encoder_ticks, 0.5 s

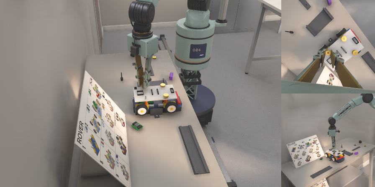R joints 32 47 77 0 56 -163, 815 -483 130, 0 0 -100, 75 66 0, 23. Torso joints 104. Base. Camera 1847 -574 798, -81 6 -58, 9 100 -3
2407,2583,2920,2047,2691,196,23,104,0,0,2048

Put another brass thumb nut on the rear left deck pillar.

2407,2586,2925,2047,2683,444,11,104,0,0,2048
